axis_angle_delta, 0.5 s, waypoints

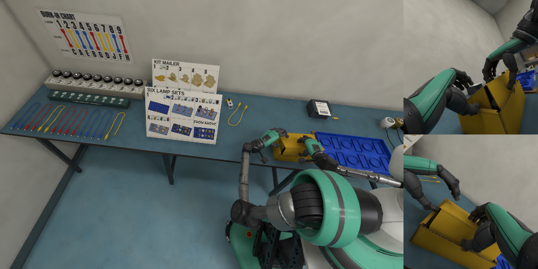R 435 12 910, 42 2 -91, 91 4 42, 53, tips 15 12 125, 21 79 125, 4 81 125, -13 77 122, -28 77 109. L 464 106 914, 29 -80 -53, -46 37 -81, 47, tips 14 -16 124, 21 -78 125, 4 -79 125, -12 -79 122, -28 -81 109. Base. Camera -142 527 1746, 58 2 -82, 10 -99 5

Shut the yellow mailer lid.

right position: 0.1 0.0 -0.2; rotation: 0.05 0.98 -0.19 0.3; gripper: 3.9; thumb: 0.1 0.4 0.0; index: 0.0 -0.2 0.0; middle: 0.0 -0.2 0.1; ring: 0.0 -0.1 0.0; little: 0.0 0.0 0.0
left position: -0.1 0.0 -0.3; rotation: 0.42 0.91 0.01 0.5; gripper: 6.6; thumb: 0.2 1.8 -0.3; index: 0.0 0.0 0.0; middle: 0.0 0.0 0.0; ring: 0.0 0.0 0.0; little: 0.0 -0.1 0.1
base: 0.0 0.0 0.0
